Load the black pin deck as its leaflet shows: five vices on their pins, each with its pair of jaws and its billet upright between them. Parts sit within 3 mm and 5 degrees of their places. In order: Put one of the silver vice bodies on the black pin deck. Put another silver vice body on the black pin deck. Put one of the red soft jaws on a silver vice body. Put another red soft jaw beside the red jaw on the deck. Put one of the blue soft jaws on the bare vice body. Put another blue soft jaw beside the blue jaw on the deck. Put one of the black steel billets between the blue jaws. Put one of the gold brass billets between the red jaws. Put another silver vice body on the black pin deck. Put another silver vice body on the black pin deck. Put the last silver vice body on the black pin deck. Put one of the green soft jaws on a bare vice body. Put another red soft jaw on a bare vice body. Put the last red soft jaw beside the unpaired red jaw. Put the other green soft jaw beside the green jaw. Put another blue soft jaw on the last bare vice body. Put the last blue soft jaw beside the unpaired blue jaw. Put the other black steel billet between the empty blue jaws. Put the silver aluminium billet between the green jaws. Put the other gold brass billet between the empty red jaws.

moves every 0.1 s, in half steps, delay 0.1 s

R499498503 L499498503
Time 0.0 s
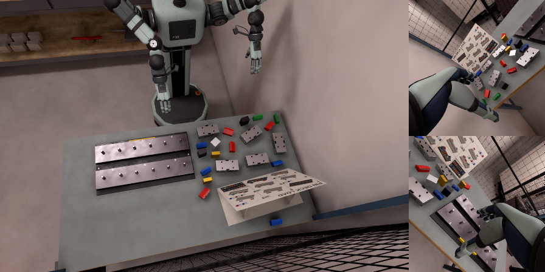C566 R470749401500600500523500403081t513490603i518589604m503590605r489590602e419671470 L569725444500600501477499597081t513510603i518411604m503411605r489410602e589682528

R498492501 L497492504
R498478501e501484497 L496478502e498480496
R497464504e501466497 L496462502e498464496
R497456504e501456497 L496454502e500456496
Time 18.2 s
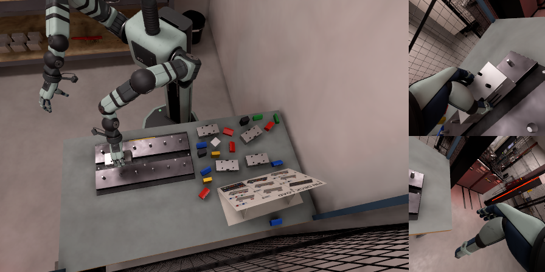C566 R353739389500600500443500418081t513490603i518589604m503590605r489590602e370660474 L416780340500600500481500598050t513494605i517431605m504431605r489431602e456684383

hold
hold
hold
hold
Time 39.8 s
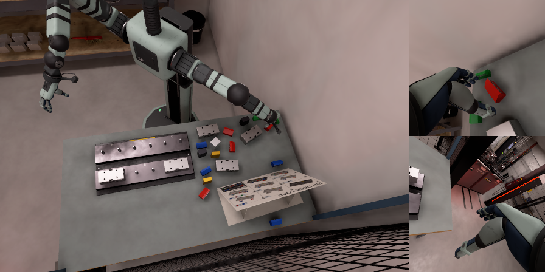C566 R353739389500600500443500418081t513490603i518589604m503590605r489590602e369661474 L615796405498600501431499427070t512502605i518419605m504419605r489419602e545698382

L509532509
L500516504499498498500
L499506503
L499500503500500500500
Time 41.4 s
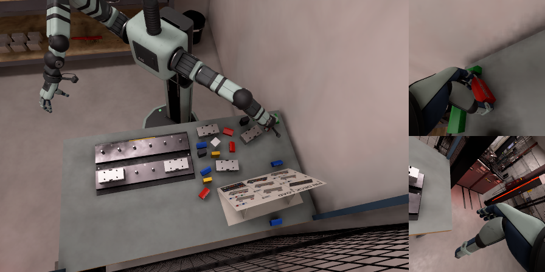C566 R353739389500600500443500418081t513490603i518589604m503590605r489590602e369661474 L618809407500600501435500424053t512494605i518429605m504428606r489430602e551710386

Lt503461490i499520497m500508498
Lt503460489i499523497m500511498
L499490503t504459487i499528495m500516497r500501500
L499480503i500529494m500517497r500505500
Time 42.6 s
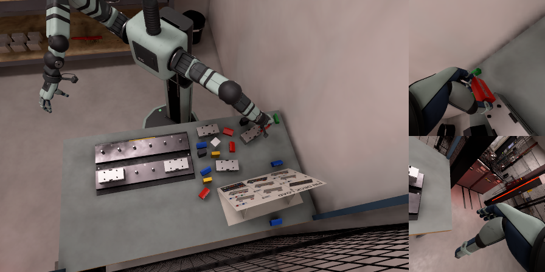C566 R353739389500600500443500418081t513490603i518589604m503590605r489590602e369661474 L601791394500600500413500451051t512492604i518429605m503428605r489435602e535690379

L414490444498548501500t502474496i499517498m500509499
L413490447500548500500t503464491i499522496m500512498
L412490448500548500500t503461489i499523496m500513498
L409488447498548501500i500524496r500501500
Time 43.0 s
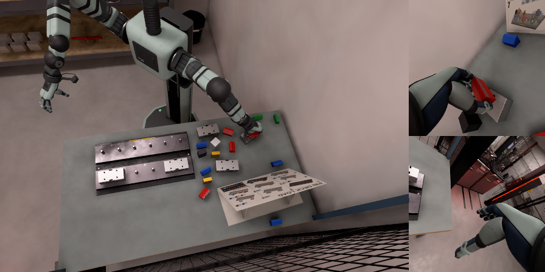C566 R353739389500600500443500418081t513490603i518589604m503590605r489590602e369661474 L582790381500600500401500484050t512492604i517429605m503429605r489435602e523682376

L407488448498548501500t503463490
L404490451500548500500t503466491i500522496
L404490454500548500500t502470493i499519497m501512498
L406490455500546500500t501475496i499516498m501509499
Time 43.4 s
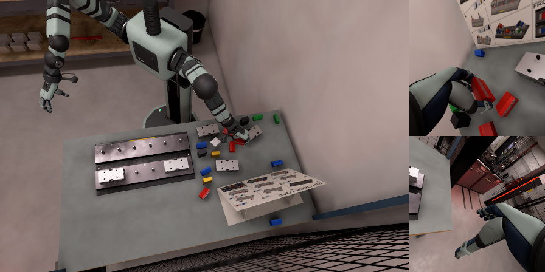C566 R353739389500600500443500418081t513490603i518589604m503590605r489590602e369661474 L563788370500600500402500520050t512491605i518429605m503428605r489436602e511677375

L404490454498548501500t501480497i500514499m500508499
L402490455498548501500t501482498i500512499m500507499
L401488458498548501500t501483498
L399488458500548500500t501480498i499514499m500508499
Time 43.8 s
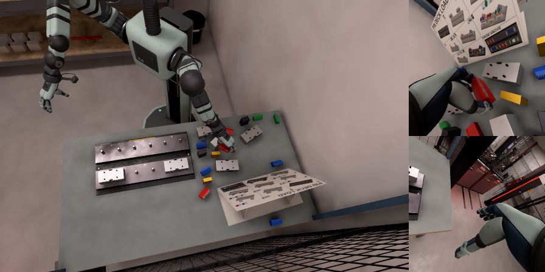C566 R353739389500600500443500418081t513490603i518589604m503590605r489590602e369661474 L542787360500600500415500552051t512492605i518429605m504428606r489436602e499674376

L398490461500548500500t502472494i499518497m500510498
L398490461500546500500t503465492i499521497m500512498
L399490463499546503500t503462490i500523496m500513498e466486517
L397488464499548503500t503463490e471486519
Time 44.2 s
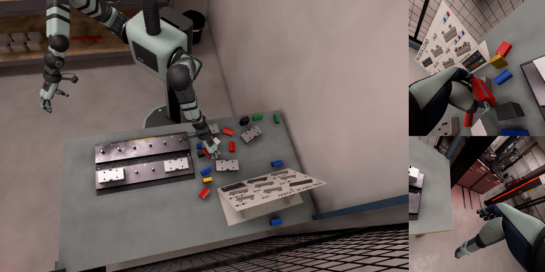C566 R353739389500600500443500418081t513490603i518589604m503590605r489590602e369661474 L521785351500600500437500578050t512492605i517429605m503429605r489436602e488671379

L397488464498548501500t503464490i500522496e470490517
L401490467500544500500t503467492i499521497m500512498
L412494472500538500500t502471494i499518498m500511498
L427498478498532501500t502475495i500516498m500509498
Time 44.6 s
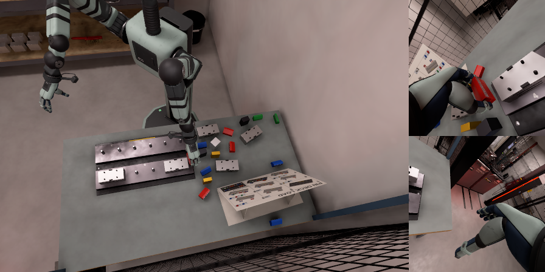C566 R353739389500600500443500418081t513490603i518589604m503590605r489590602e369661474 L499783343500600500467500594050t512491605i517429605m503428606r489436602e481668383

L450504485498524501500t501479497i500514499m501508499
L476512492500512500500t501481498i500513499
L493512499t501482498
Lt501480497i499514499
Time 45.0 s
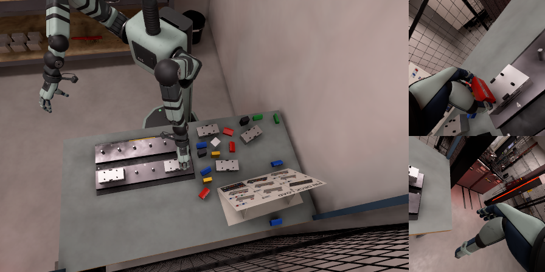C566 R353739389500600500443500418081t513490603i518589604m503590605r489590602e369661474 L490785340500600500480500598051t512492605i518429605m504428606r489436602e478669383

Lt502474495i499516498m500509498
Lt503466492i499521497m500512498
Lt504462490i500523496m500513498
L499500503m500513497
L497506504t503464490
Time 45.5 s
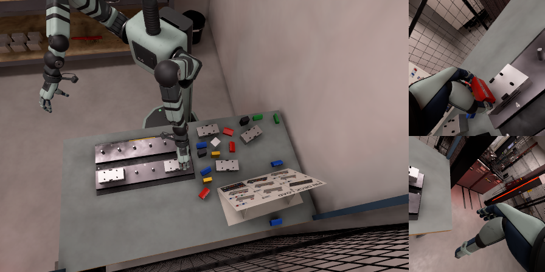C566 R353739389500600500443500418081t513490603i518589604m503590605r489590602e369661474 L490786340500600500480500598050t512492605i517429606m504429606r489436602e478670382

L497510504t503466491i499522496m500512497
L497512504500498500500t503470493i499519497m500511498
L499514503t502474495i499517498m500510498
L501514502t502477496i499515498m500509498
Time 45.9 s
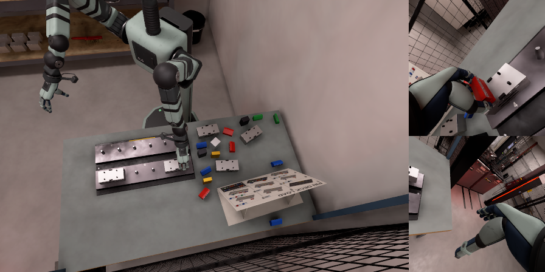C566 R353739389500600500443500418081t513490603i518589604m503590605r489590602e369661474 L489788341500600500480500598050t512491605i518429605m504428605r489436602e476672381

L501514502t502480497i500513499m500508499
L501512502t502481498
L499508503m500507499
L499502503t501477497i499514499m500508499
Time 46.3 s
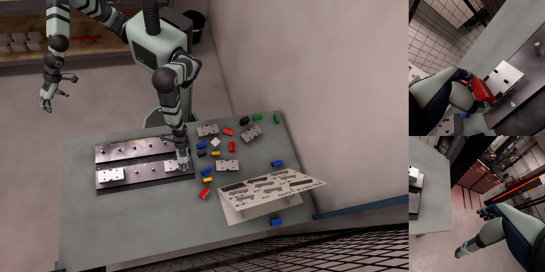C566 R353739389500600500443500418081t513490603i518589604m503590605r489590602e369661474 L489791341500600500479500598051t513492605i518429606m504428605r489436602e475675379

Lt502471494i499517497m500510498
Lt503465492i499521497m500512498
Lt503465491i500522496
Lt501483498i500510499m500506499
Lt500501500i500499500m501500500
L501498502m500499500r500499500
Lt500499500i500501500m500501500r500501500
L501492502t500499500i500501500m500501500r500499500
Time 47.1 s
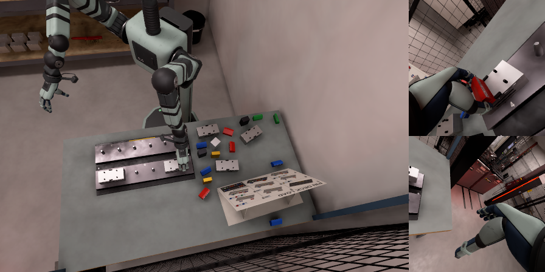C566 R353739389500600500443500418081t513490603i518589604m503590605r489590602e369661474 L489791341500600500479500598054t512494605i517428605m504427605r489436602e475675378

L502480504t500499500i500500501m500499500r500499500
L504464500499502498500t500503500i500496500m500496500r500495500
L508452494499506498500t500508500i500491500m500491500r500489500
L520458481500514500500t501511500i500491500r500485500
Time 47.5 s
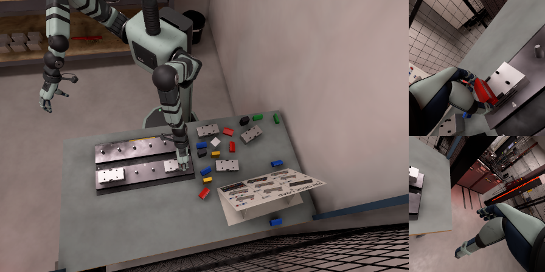C566 R353739389500600500443500418081t513490603i518589604m503590605r489590602e369661474 L490788340500600500480500598056t512495604i517427606m504426605r489434602e476672381

L531474469500526500500t501507500i500495500m500495500r500488500
L542490459500534500500t501502500m500499500
L548500452500538500500t500498500
L549502451498540501500
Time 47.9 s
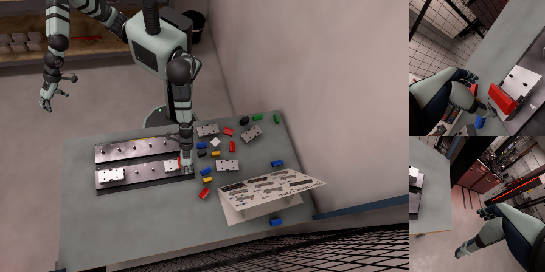C566 R353739390500600500443500418081t513490603i518589604m503590605r489590602e369661474 L495782334501600500496500600072t513504605i517419606m504419606r489420603e491668382

L549500451498540501500
L548500452498540501500
L546502453500540500500
L545508451499540498500
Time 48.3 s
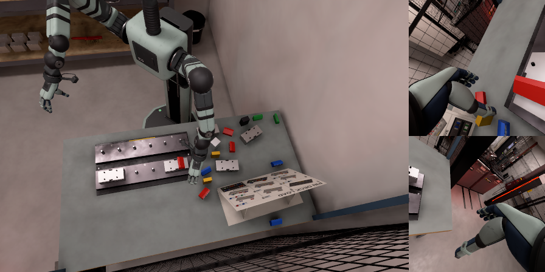C566 R353739389500600500443500418081t513490603i518589604m503590605r489590602e369661474 L505783323500600500525500597070t513502605i517419606m504419606r489419603e508673378

L547514450497540499500
L544530454498538501500
L543548456500536500500
L535560467500528500500
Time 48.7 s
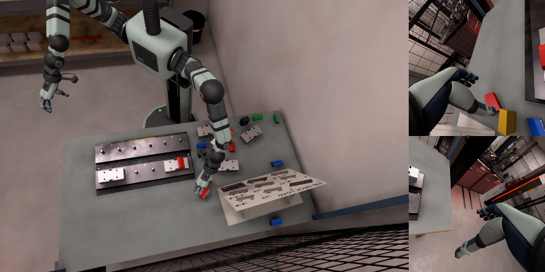C566 R353739389500600500443500418081t513490603i518589604m503590605r489590602e369661474 L515787312500600500552500586070t513502605i517419606m504419606r489419603e519685373

L523566480498518501500
L509554491498508501500
L504534498
L499516503497500499500
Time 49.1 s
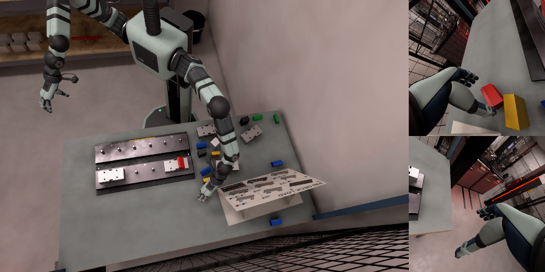C566 R353739389500600500443500418081t513490603i518589604m503590605r489590602e369661474 L520800307499600501564500577070t513502605i517419606m504419606r489419603e525701368

hold
hold
hold
L496504502
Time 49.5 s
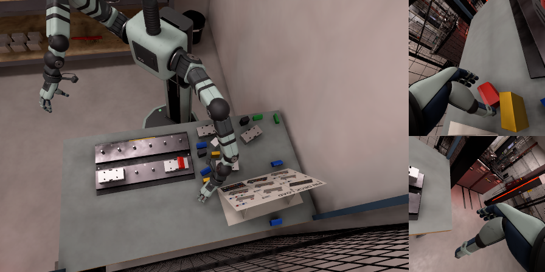C566 R353739389500600500443500418081t513490603i518589604m503590605r489590602e369661474 L520802307500600500564501577070t513502605i517419606m504419606r489419603e526703368

L495514503
L496526504
L497532504t500499500m500501500r500501500
L499528503t500495500i500504500m500505500r500504500
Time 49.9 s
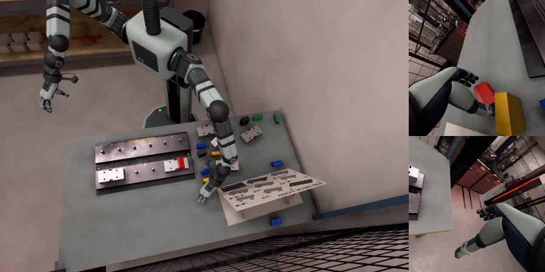C566 R353739389500600500443500418081t513490603i518589604m503590605r489590602e369661474 L519807307500600500564500577070t513502605i517419606m504419606r489419603e526706367

L499518503t500492500i500507500m500508500r500507500
Lt500490500i500510500m500510500r500510500
L500500504t500491500i500510500r500509500
Lt500502500i500503500m500505500r500504500
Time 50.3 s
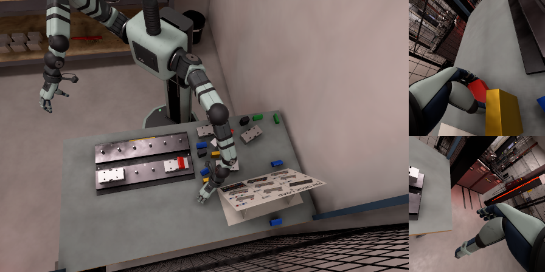C566 R353739389500600500443500418081t513490603i518589604m503590605r489590602e369661474 L519810307500600500564500577054t513494605i517427606m504427606r489428603e526710366

Lt500494500m500502500r500503500
Lt501477497i500510499m500506499
L499496503t503460490i500519497m500510497
L499486503t503458487i500523496m500513497
L499470503t503458486i499526495m500517496r500501500
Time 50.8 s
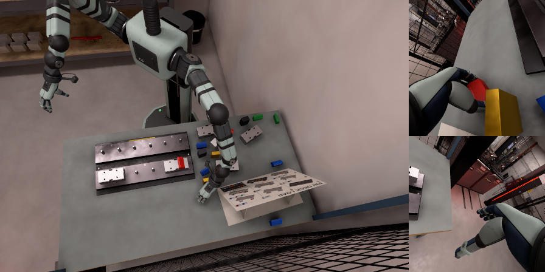C566 R353739389500600500443500418081t513490603i518589604m503590605r489590602e369661474 L519810307500600500564500577050t513491605i518428606m504428605r490432603e526710366

L499442503500500500500t503460487i499527495r500504500
L496420506500498500500t503463489i499525496m500517497
L485408514500492500500t502469492i500520497m500514498
L470408526500484500500t502475495i500516498m500511498
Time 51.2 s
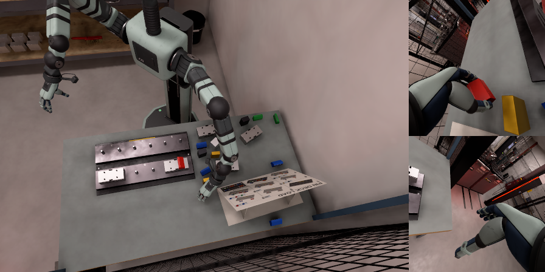C566 R353739389500600500443500418081t513490603i518589604m503590605r489590602e369661474 L519798307500600500563501578050t513490605i517428605m503428605r489435603e525701368

L453424537500474500500t501482497i500512499m500509499
L442446545502466499500t501486498i500509499m500508499
L437464549502462499500t500489499i500508500m500507499
L435474550500460500500t500486499i500510500m500508499
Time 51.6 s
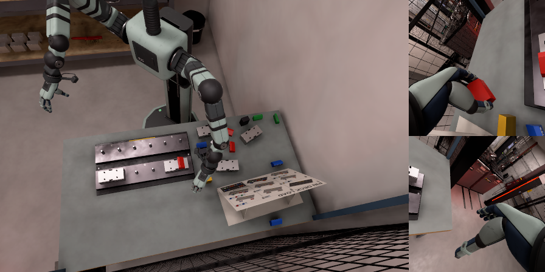C566 R353739389500600500443500418081t513490603i518589604m503590605r489590602e369661474 L509784314500600500546500589051t513492604i517428605m503428606r489436603e516681374

L435478550501460502500t501478497i500514499m501510499e439452526
L434478551501462502500t502467492i500519497m501512497e431456527
L435476553500462500500t503459488i500523496m501514497e419460529
L435478553502462499500t503458487i499524496m500515497e407466533
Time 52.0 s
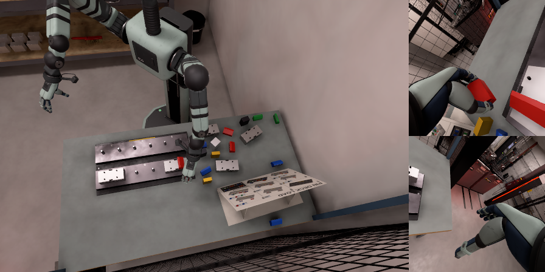C566 R353739389500600500443500418081t513490603i518589604m503590605r489590602e369661474 L496780325499600500519500598050t513492605i518430605m504429605r489436603e502670380

L434478551502462499500t503461488i499523496m500514497
L437482549500462500500t502464491i499520497
L449494541500468500500t502470494i500517498m500512498
L459508534500474500500t501476495i500514498m500510498
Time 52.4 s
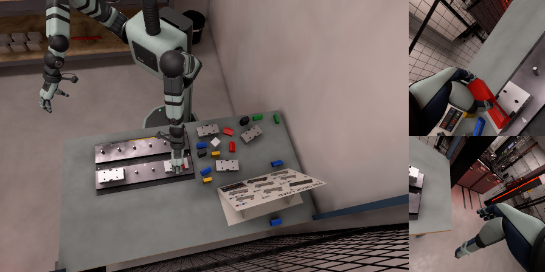C566 R353739389500600500443500418081t513490603i518589604m503590605r489590602e369661474 L482776335500600500492500600050t513491605i517429606m504429606r489436603e482664388

L477532520501484502500t500482498i500510499m500508499
L489548510501492502500t500487499i500508500m500507499
L499544503t500488499i500507500
L501528502t501483498i500510500
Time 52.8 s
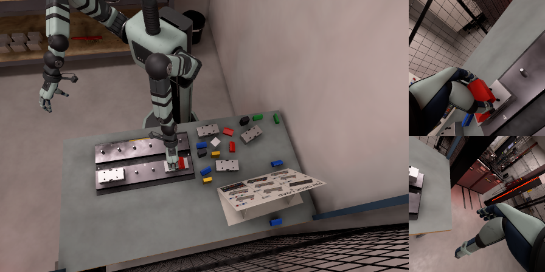C566 R353739390500600500443500418081t513490603i518589604m503590605r489590602e369661474 L477783338500600500482500598051t513493605i518429605m504429606r489436603e470668388

L501512502t501474495i499515498m500510498
Lt503462489i499522496m500514497
Lt503458487i499524495m500515496
L501498502t503459488m500516497
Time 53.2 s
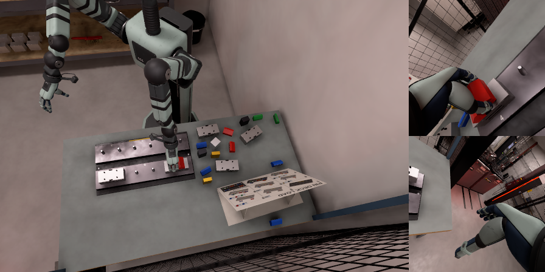C566 R353739389500600500443500418081t513490603i518589604m503590605r489590602e369661474 L478786338500600500482500598050t513491604i517429605m503429605r489436603e469671385

Lt502464490i500522496m501515497
L501502502499500498500t502468493i500518498m501512498
L499506503500500496500t501475495i500514498m501510498
L496508502502500495500t501480497i500511499m500509499
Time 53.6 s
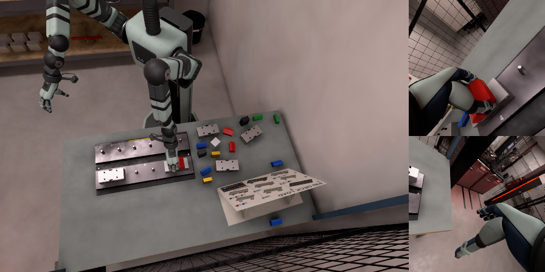C566 R353739389500600500443500418081t513490603i518589604m503590605r489590602e369661474 L478787338500600500482500598050t513491605i517429605m504429606r489436603e468672385

L498510501t500484498i500509499m500508499
L499514503501500497500t500486499i500509500m500507499
L501516502t500484499i500510500m500508499
L501514502t501477497i500513499m500510498
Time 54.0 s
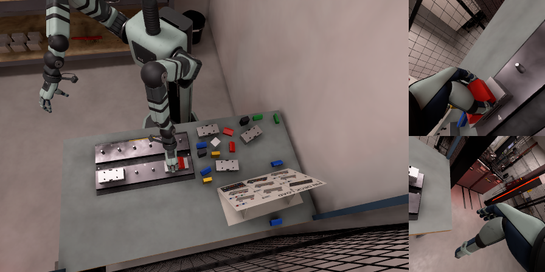C566 R353739389500600500443500418081t513490603i518589604m503590605r489590602e369661474 L477789338503600501482500598051t513493605i517429605m504429606r489436603e466674384

L501512502t502467492i500519497m500513497
Lt503458487i500524496m500515497
Lt504456485i500525495m500515497
Lt503458487i499524496
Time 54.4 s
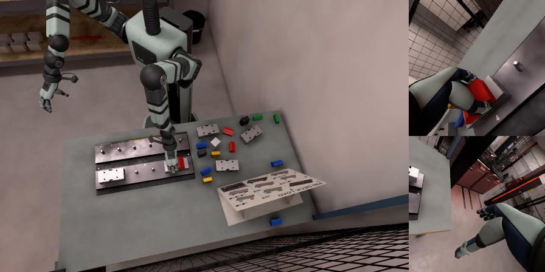C566 R353739390500600500443500418081t513490603i518589604m503590605r489590602e369661474 L477791338503600501482500598050t513492605i518430605m503429605r489436603e465677383

Lt503462489i499522496m501514497
L501502502t502473494i499515498m501510498
Lt501491499i501505500m500504500
L501500502t501500500i501500500m499500500
Lt500501500i501499500m500499500r500499500
Lm500499500r500498500
Li500499500m500499500
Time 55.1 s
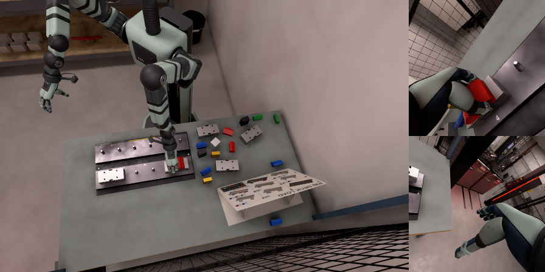C566 R353739389500600500443500418081t513490603i518589604m503590605r489590602e369661474 L477791338503600501482500598054t513494605i518428605m503428606r489436603e465677383

Lt500501500i500497500m500497500r500496500
Lt500506500i500493500m500494500r500491500
Lt500509500i500492500m500492500r500487500
Lt500505500i500495500m500495500
Li500499500m500499500
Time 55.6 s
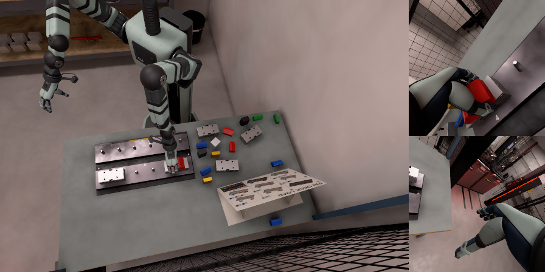C566 R353739389500600500443500418081t513490603i518589604m503590605r489590602e369661474 L477792338503600501482500598065t513499605i518421605m503422606r489427603e465677383

Lt500498500i500502500m500502500
L501496502t500501500i499500500m500499500r500497499
L501488502m500499500
L504474503i500499500r500498500
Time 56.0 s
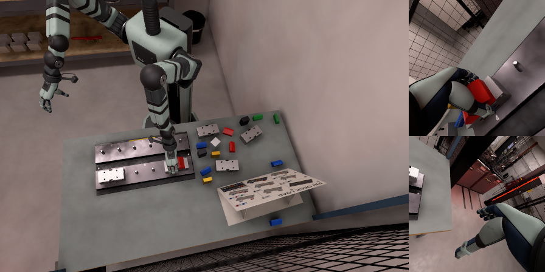C566 R353739389500600500443500418081t513490603i518589604m503590605r489590602e369661474 L477791338503600501482500598068t512501605i518420605m503420606r489420602e465677383

L511452504500496500500
L521436505500492500500
L548436507500484500500
L578452508500476500500
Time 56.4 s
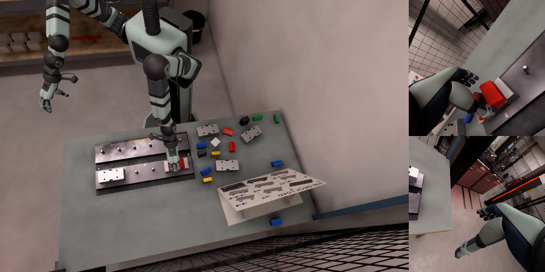C566 R353739389500600500443500418081t513490603i518589604m503590605r489590602e369661474 L480781338503600501478500598070t512502605i518420605m503420606r489419602e468669388

L600474508499468503500
L611494508499464503500
L613508507500464500500
L612514509500466500500
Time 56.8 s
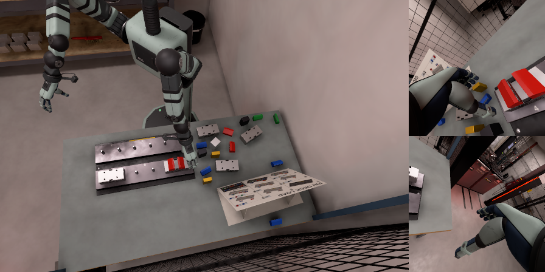C566 R353739390500600500443500418081t513490603i518589604m503590605r489590602e369661474 L501776340502600501456500590070t512502605i518420605m503420606r489419602e479664389

L611516512500464500500
L611516512500464500500
L610516510500464500500
L610516510498464501500
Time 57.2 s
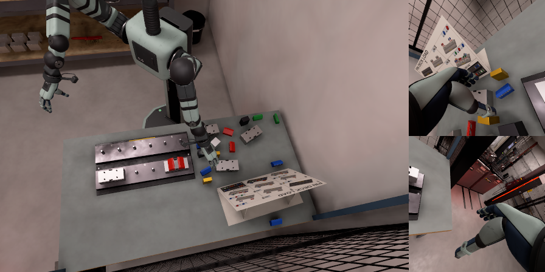C566 R353739389500600500443500418081t513490603i518589604m503590605r489590602e369661474 L524780342501600502434499575070t512502605i518420605m503420606r489419602e490667383

L609516513498464501500
L611516512499464498500
L610516510499464498500
L608516511500464500500
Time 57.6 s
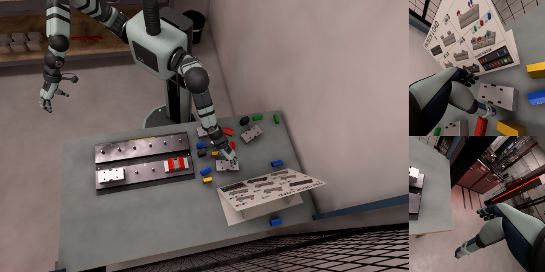C566 R353739389500600500443500418081t513490603i518589604m503590605r489590602e369661474 L548784343501600501417500555070t512502605i518420605m503420606r489419602e503672378

L609514513500464500500
L611514512500464500500
L611514512497464499500
L609516513497464499500
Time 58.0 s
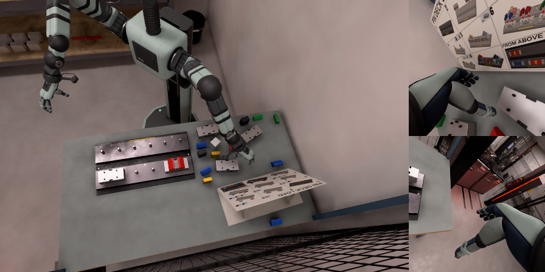C566 R353739389500600500443500418081t513490603i518589604m503590605r489590602e369661474 L571787345500600501405499531070t512502605i518420605m503420606r489419602e515679375

L606516512500466500500
L608514511500466500500
L608514511499464498500
L606516512497464499500
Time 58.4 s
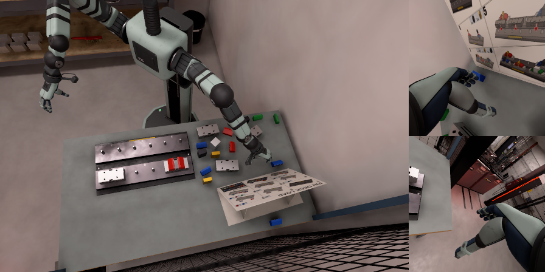C566 R353739389500600500443500418081t513490603i518589604m503590605r489590602e369661474 L594791347499600501400499506070t512502605i518420605m503420606r489419602e527689374

L606518512497464499500
L601522510500468500500
L580530507499474498500
L555534506499482498500
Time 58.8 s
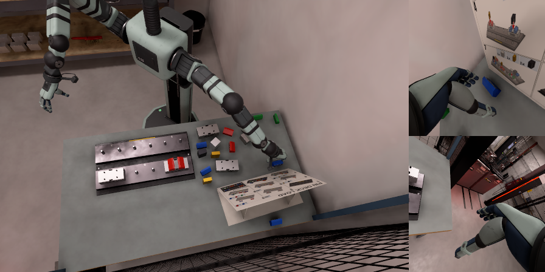C566 R353739389500600500443500418081t513490603i518589604m503590605r489590602e369661474 L616796349499600501402499481070t512502605i518420605m503420606r489419602e540704376

L529528505499490498500
L512520505
L502510504
hold
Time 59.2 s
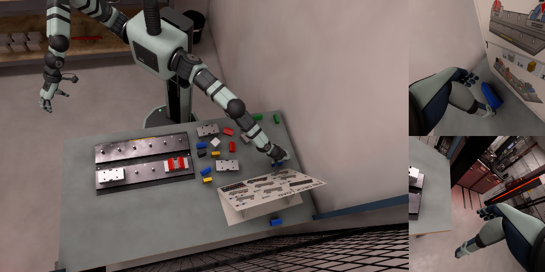C566 R353739389500600500443500418081t513490603i518589604m503590605r489590602e369661474 L622802349500600500403500475070t512502605i518420605m503420606r489419602e545717378

hold
hold
L499504503
L498514501
L496524502
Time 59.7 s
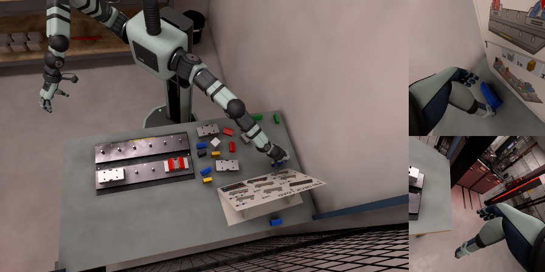C566 R353739389500600500443500418081t513490603i518589604m503590605r489590602e369661474 L622803349500600500403500475070t512502605i518420605m503420606r489419602e545718378

L496528502498498501500t500498500i500501500m500501500r500501500
L498524501t500495500i500505500m500505500r500504500
L499516503t500492500i500508500m500508500r500508500
Lt500490500i500510500m500510500r500510500
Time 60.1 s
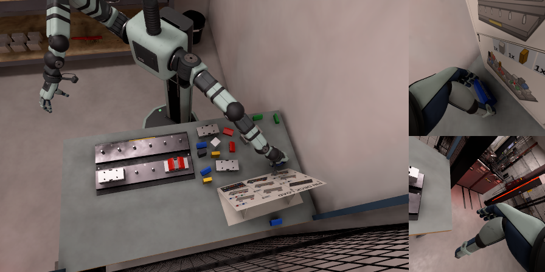C566 R353739389500600500443500418081t513490603i518589604m503590605r489590602e369661474 L622809349500600500403499474067t513500605i518421605m503421606r489420602e545724378

Lt500496500i500502500m500501499r500507500
Lt501483499i500508500m500503499r500505500
Lt502468494i499516498m500507498
Lt503459488i499524496m500512498
